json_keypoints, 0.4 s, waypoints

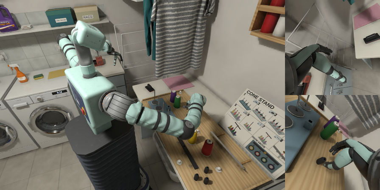R 548 -225 87, 0 0 -100, 63 78 0, 34, tips 13 16 104, 20 63 105, 5 63 105. L 382 442 290, 0 0 -100, -94 -34 0, 81, tips 13 10 103, 18 -89 104, 3 -90 105. Base. Camera -172 -702 861, 45 66 -60, 80 -60 -6
{"right": {"points": [547.9, -225.0, 207.2, 530.9, -245.8, 87.1, 565.0, -203.3, 87.3], "thumb": [12.6, 15.8, 104.3], "index": [19.8, 63.1, 105.2], "middle": [5.2, 62.6, 104.9]}, "left": {"points": [382.1, 442.3, 410.0, 334.7, 424.8, 290.1, 429.2, 459.5, 289.9], "thumb": [12.7, 10.4, 103.3], "index": [17.8, -89.0, 104.3], "middle": [3.4, -89.5, 105.2]}, "base": [0.0, 0.0, 0.000]}

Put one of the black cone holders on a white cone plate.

{"right": {"points": [547.4, -226.4, 153.8, 530.4, -247.3, 33.7, 564.6, -204.5, 33.9], "thumb": [12.8, 15.7, 104.4], "index": [19.6, 63.1, 104.9], "middle": [5.2, 61.9, 104.6]}, "left": {"points": [382.3, 442.1, 410.1, 334.9, 424.6, 290.2, 429.3, 459.3, 290.0], "thumb": [12.7, 10.3, 103.3]}}
